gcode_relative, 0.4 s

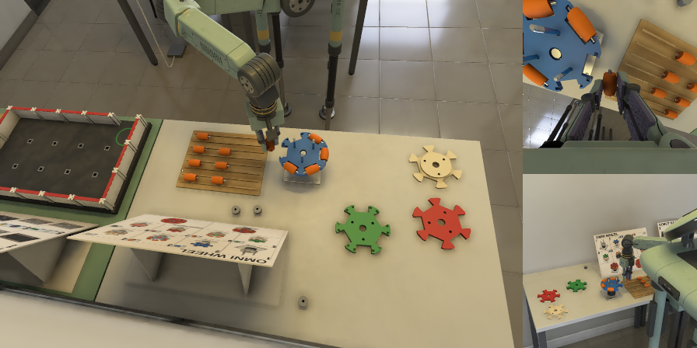R 672 -13 105, 0 -1 -100, 38 -93 1, 22. Base. Camera 1153 135 838, -45 -18 -88, -17 98 -12

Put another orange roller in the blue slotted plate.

G91 G1 X9.9 Y29.3 Z1.2 A0.0 B-0.1 C-17.2 S0.4
